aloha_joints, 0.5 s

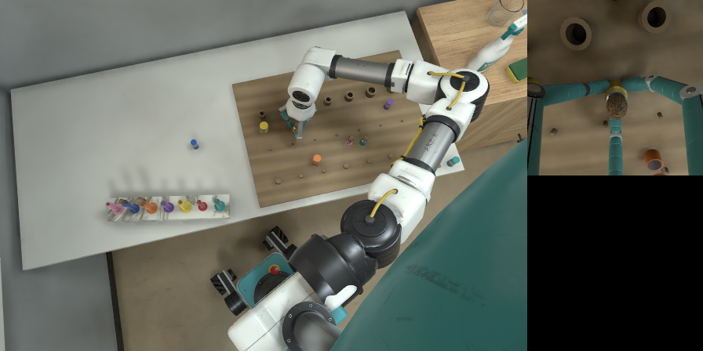R joints 67 79 -87 107 -101 72 7, 401 -378 23, 0 0 -100, -92 -40 0, 17, tips 0 -14 197, 13 8 198, -14 9 198. Torso joints 385. Base. Camera 91 1 1212, 20 -16 -97, -62 -79 0
[1.176, 1.370, -1.515, 1.870, -1.762, 1.258, 0.114, 0.10, 0.000, -0.014, 0.197, 0.013, 0.008, 0.198, -0.014, 0.009, 0.198, 0.385, 0.000, 0.000, 0.000]

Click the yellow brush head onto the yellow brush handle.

[1.178, 1.370, -1.514, 1.873, -1.761, 1.262, 0.117, 0.10, 0.000, 0.007, 0.189, -0.017, -0.009, 0.184, 0.016, -0.009, 0.183, 0.385, 0.000, 0.000, 0.000]
